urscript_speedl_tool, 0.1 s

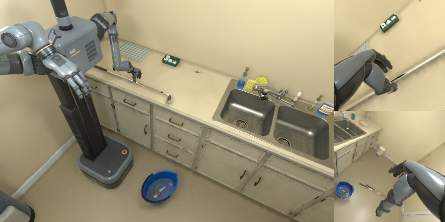R -329 547 608, 3 100 2, 87 -2 -50, 96, tips 17 -13 122, 29 106 123, 6 107 125, -18 107 121. L -198 1112 1336, 0 100 0, -41 0 -91, 41, tips 17 -18 123, 26 -76 124, 6 -76 124, -13 -40 67. Camera 2076, 3 75 66, 100 -5 0

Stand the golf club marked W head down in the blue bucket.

speedl(in_tool([0.000, 0.000, 0.000, 0.00, 0.00, 0.00]), a=5) # right
rq_move(0) # right
set_thumb([0.000, 0.000, 0.000]) # right
set_index([0.000, 0.000, 0.000]) # right
set_middle([0.000, 0.000, 0.000]) # right
set_ring([0.000, 0.000, 0.000]) # right
speedl(in_tool([-0.003, -0.001, 0.091, 0.00, 0.00, 0.00]), a=5) # left
rq_move(144) # left
set_thumb([0.000, 0.000, 0.000]) # left
set_index([0.000, 0.000, 0.000]) # left
set_middle([0.000, 0.000, 0.000]) # left
set_ring([0.000, 0.000, 0.000]) # left
